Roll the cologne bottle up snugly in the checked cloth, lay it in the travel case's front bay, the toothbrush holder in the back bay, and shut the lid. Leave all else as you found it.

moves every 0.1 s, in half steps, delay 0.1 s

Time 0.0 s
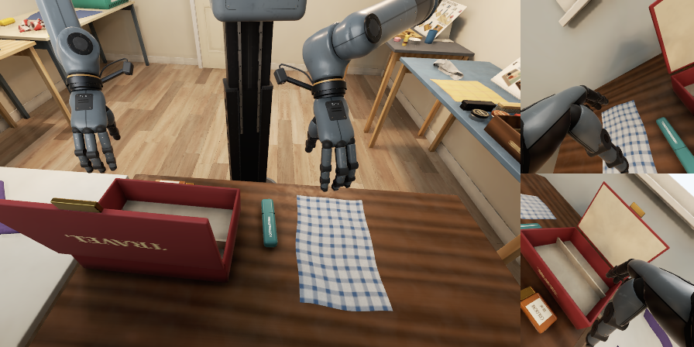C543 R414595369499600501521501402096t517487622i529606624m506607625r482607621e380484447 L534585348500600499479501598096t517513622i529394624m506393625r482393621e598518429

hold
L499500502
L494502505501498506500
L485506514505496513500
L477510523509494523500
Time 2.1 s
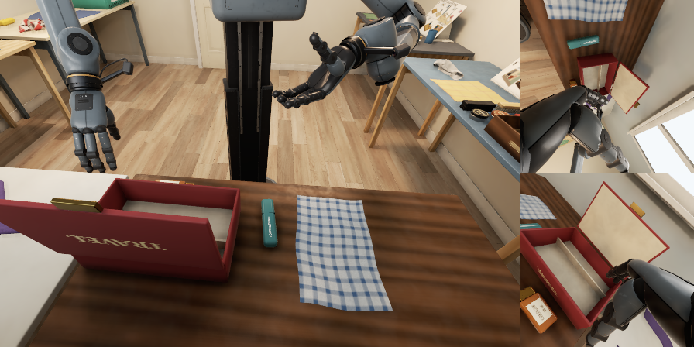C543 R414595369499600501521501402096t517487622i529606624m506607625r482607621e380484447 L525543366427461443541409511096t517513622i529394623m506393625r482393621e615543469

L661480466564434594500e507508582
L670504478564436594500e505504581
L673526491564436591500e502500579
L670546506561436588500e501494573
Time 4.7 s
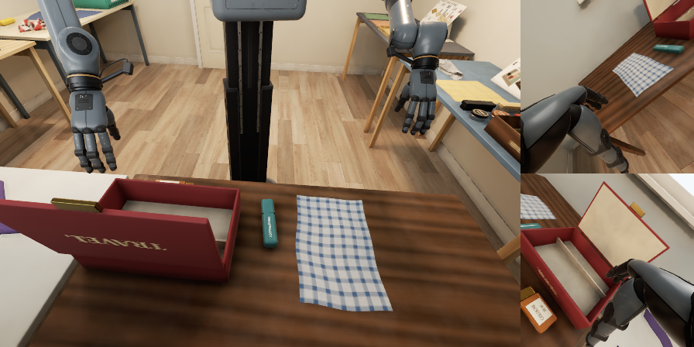C543 R414595369499600501521501402096t517487622i529606624m506607625r482607621e380484447 L612593412500600500511500599096t517513622i529394623m506393625r482393621e618525523

R528514524496510499500 Lt500489502i499511501m500511500r501511500
R542522538491516499500i500496501m500495500r500495500 Lt500489501i499511501m500512500r501512500
R552528548489520498500t500506501i499494500m500495500r500495500 Lt500488500i499512500m500512500r501512500
R557530551489520498500m500495500 Lt500489500i499512500m500512500r501512500
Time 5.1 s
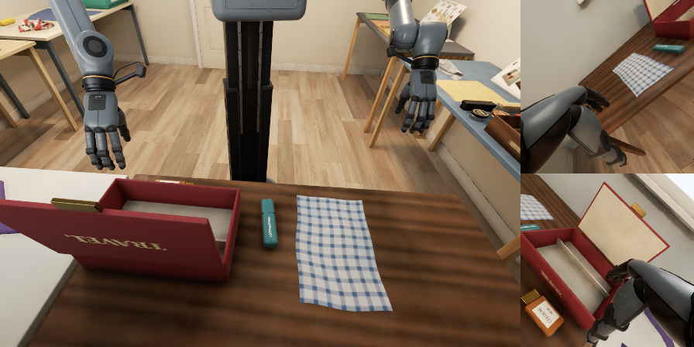C543 R420598373500600497514497401094t517491623i529602625m506602625r482602621e378488450 L612593412500600500511500599083t517503624i528404625m506403625r483403621e618525523

R560530550488520499500t500507501i500498500m500499500r500497500 Lt500488500i499511500m500512500r501512500
R555534547488522499500t500501500i500499500m500498500 Lt500486500i499511500m500512500r501512500
R548538540491520499500i500500501 Lt500488500i499512500m500512500r501512500
R534544525496512499500i500499500 Lt500490500i499511500m500511500r501510500
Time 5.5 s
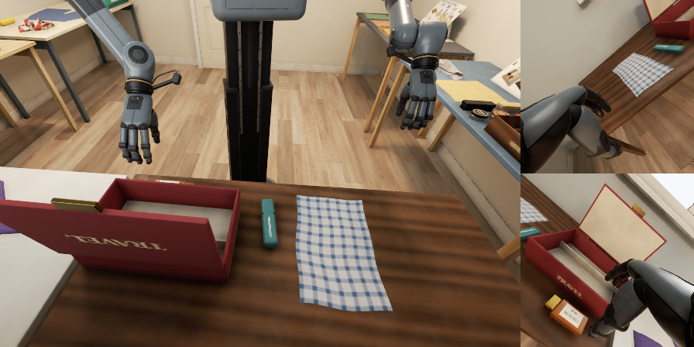C543 R432605384499599489498489401084t517498624i528597625m506599625r483598621e375509459 L612593412500600500511500599054t517489624i527418625m506418625r484418621e618525523

R519550511497504501500 Lt500497500i499505500m500505500r500505500
R509546501 Lt500498500i500503500m500503500r500503500
R501534498i500501500 Lt500497500
R498518499 Lt500498500i500503500
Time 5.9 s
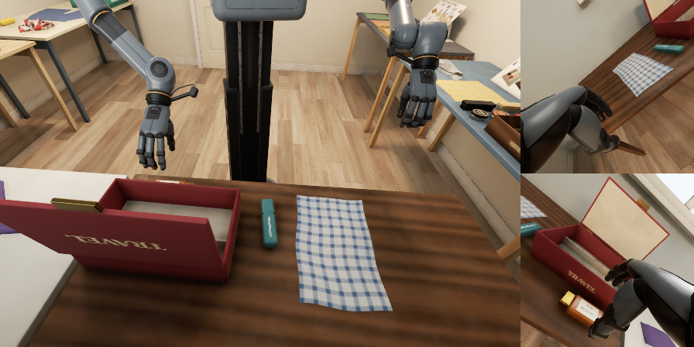C543 R437615387498599486493486401084t517496624i528596625m506597625r483597621e377526465 L612593412500600500511500599036t517481624i526428625m506427625r485428621e618525523

Lt500492499i500505499m500503499
Lt500499500i500499500m500501500
Li500498500
R500500500
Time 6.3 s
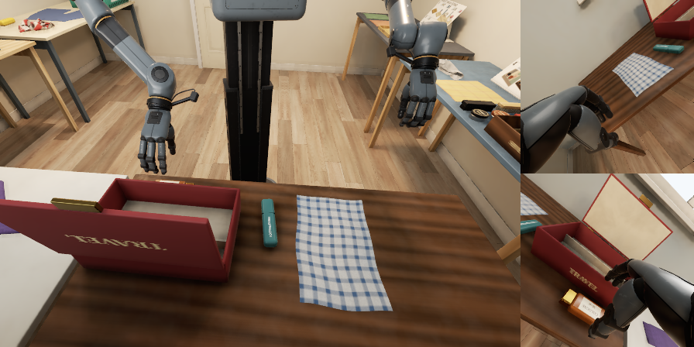C543 R437617387499599486493486401084t517496624i528597625m506597625r483597621e378527465 L612593412500600500511500599028t517475623i525432624m506430624r485429621e618525523

hold
hold
R499522502e503512499
R501546503e512532501
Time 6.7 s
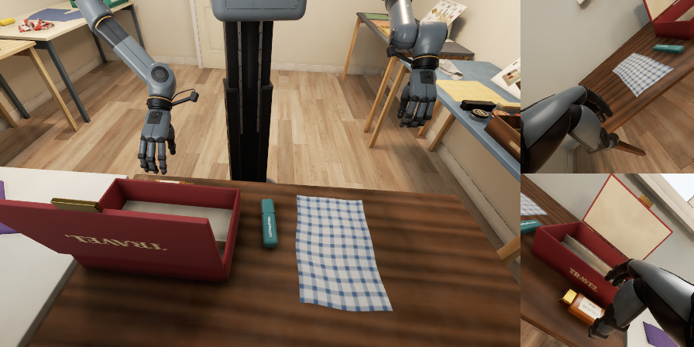C543 R437618387499599486493486401084t517496624i528597625m506597625r483597621e378527465 L612593412500600500511500599032t517477624i526429625m506429625r485429621e618525523

R502560501
R502564501
R501560503
R501552503
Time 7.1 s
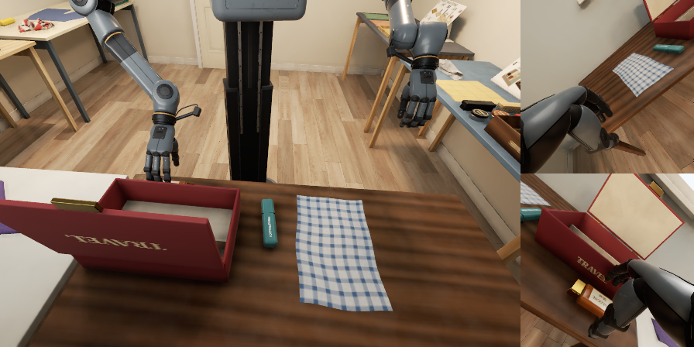C543 R437631387499599486493486401084t517496624i528597625m506597625r483597621e381536466 L612593412500600500511500599032t517477624i526429625m506429625r485429621e618525523

R502542501
R500534500
R500520500
hold
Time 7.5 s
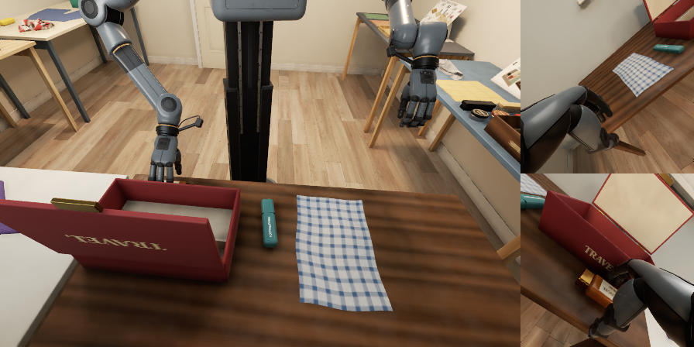C543 R437639388499599486493486401084t517496624i528597625m506597625r483597621e385543467 L612593412500600500511500599032t517477624i526429625m506429625r485429621e618525523

hold
hold
R499500502503500499500t500505500i500495500r500495500
Rt500511500i499490500r501489500
R500500500503500499500t500511500i500501500r501488500
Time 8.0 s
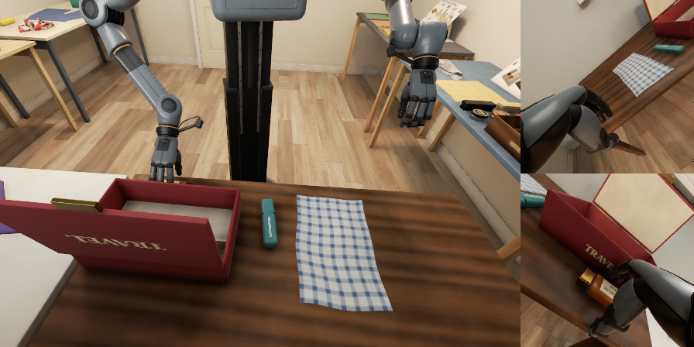C543 R437640388499599487493487401080t517499624i528595625m506597625r483594621e386544467 L612593412500600500511500599032t517477624i526429625m506429625r485429621e618525523

R500500500503500499500t500510500r501488500
R500500500503500499500t500510500r500501500
R500500500504500501500t500510500
R500500500504500501500t500509500
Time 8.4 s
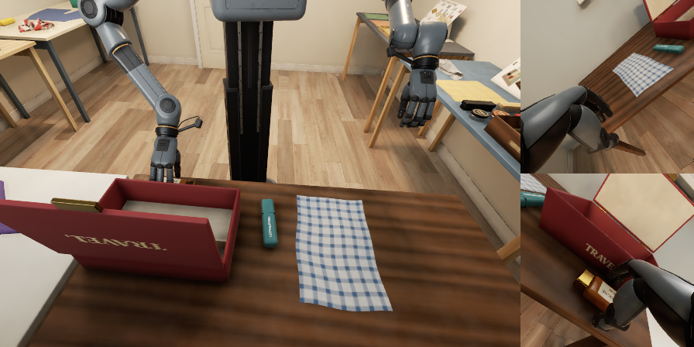C543 R437640388499599489493489401068t517513624i528597625m506597625r484586621e385543467 L612593412500600500511500599032t517477624i526429625m506429625r485429621e618525523

R501500498503500499500t500509500
R501500498503500499500t500499499i500498500m500498500r500502500
R500500500503500499500t500504499i500493501m500495500r500499500
R500500500503500499500t499500500i500496500r500495500
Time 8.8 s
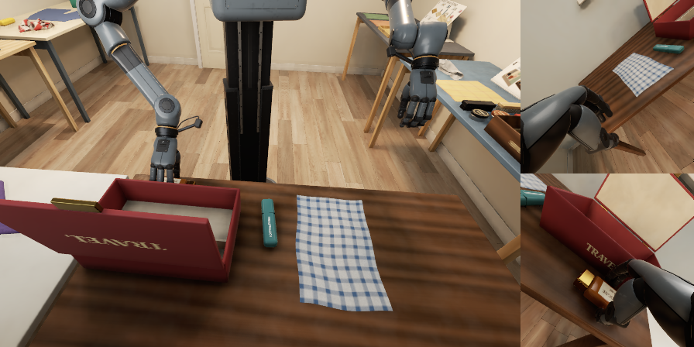C543 R437640388499600491493491401060t517519623i528596625m506596625r484590621e385543465 L612593412500600500511500599032t517477624i526429625m506429625r485429621e618525523

R498500499503500499500i499493499m500491500r501489500
Ri499492499m500488500r501488500
Rt500501500i499490500m500488500r501492500
Ri499488500m500488500r500504500
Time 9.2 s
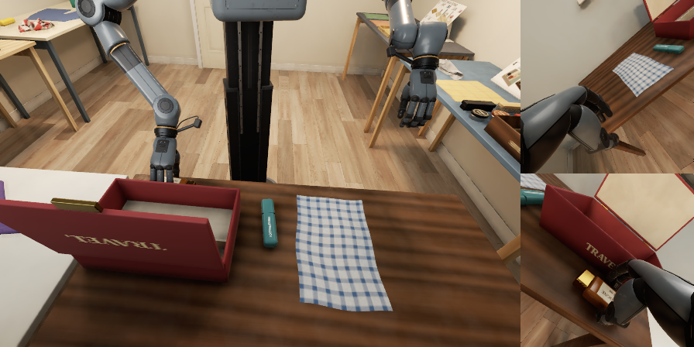C543 R437640387500600493493493401048t516520624i527586625m506584625r485579621e385542465 L612593412500600500511500599032t517477624i526429625m506429625r485429621e618525523

Rt501497500i499488500m500488500
Rt501502500i500499500m500500499r500499500
Rt501512498i500499500m500502500r500498500
Rt502522495i500497499m500502499
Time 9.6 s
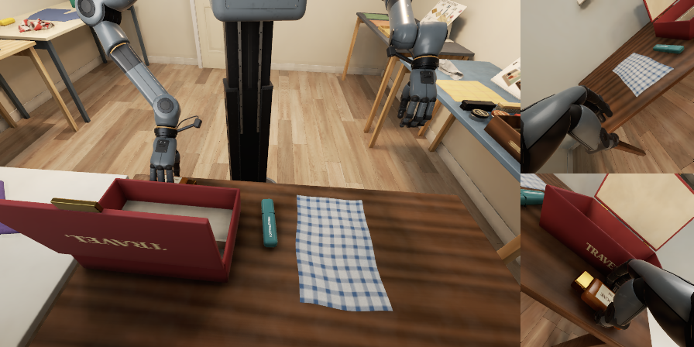C543 R437640388500600493492493401044t517518624i526579625m506577625r484581621e385542465 L612593412500600500511500599032t517477624i526429625m506429625r485429621e618525523

R500500500t501520495i500492499m500497499r500497499
Rt502518496i499488499m500492499
Rt502516496m500491498
R500494500
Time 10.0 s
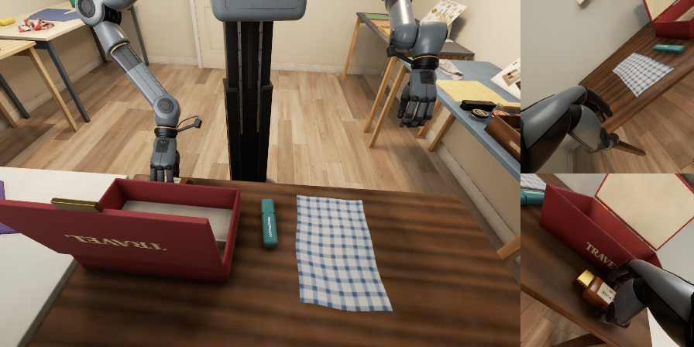C543 R437640388500600493492493401041t516523623i527581625m506580625r485579621e385542465 L612593412500600500511500599032t517477624i526429625m506429625r485429621e618525523

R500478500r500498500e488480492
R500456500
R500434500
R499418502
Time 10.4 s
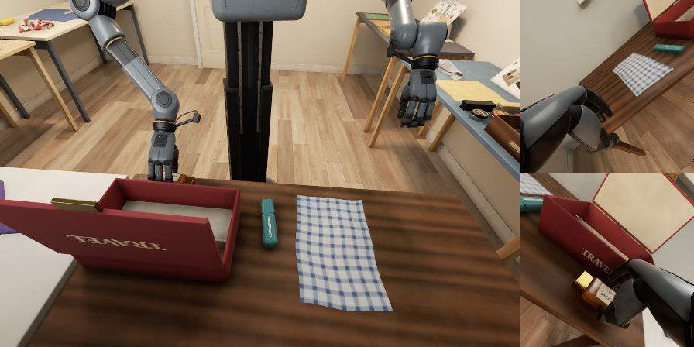C543 R437633388500600493492493401041t517522623i527580625m506579624r485578621e383539464 L612593412500600500511500599032t517477624i526429625m506429625r485429621e618525523

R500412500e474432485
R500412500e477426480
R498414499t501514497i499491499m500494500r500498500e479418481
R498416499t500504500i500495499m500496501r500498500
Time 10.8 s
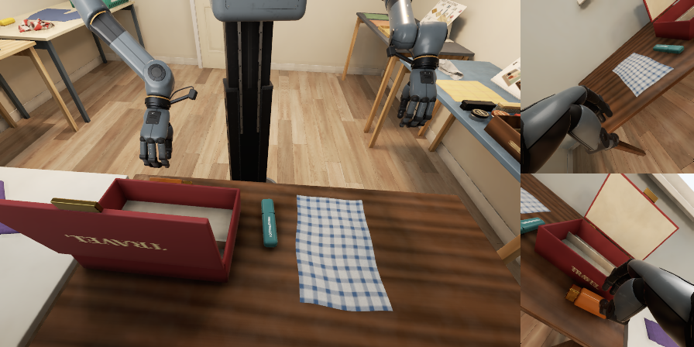C543 R437614388500600493493493401017t518538619i526570624m506572623r485577621e377524461 L612593412500600500511500599032t517477624i526429625m506429625r485429621e618525523

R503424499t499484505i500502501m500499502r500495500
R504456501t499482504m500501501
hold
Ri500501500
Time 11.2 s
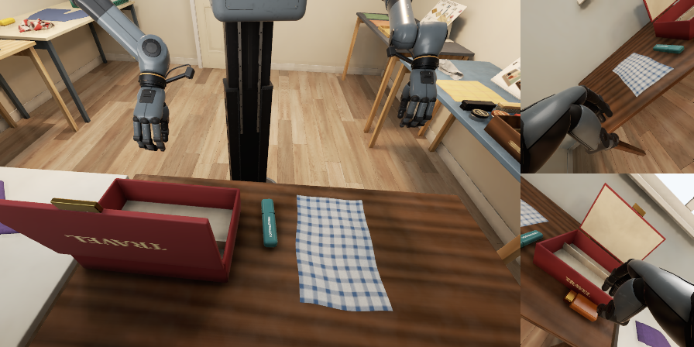C543 R437602388500600493493493401028t517526623i526570625m506571625r485572621e375509458 L612593412500600500511500599032t517477624i526429625m506429625r485429621e618525523

hold
R498508499497500501500t500495500i500504500m500504500r500504500
R497524501492502502500t500490500i501510500m500510500r499509500
R498540503484502502500t500485500i501515500m500514500r499513500
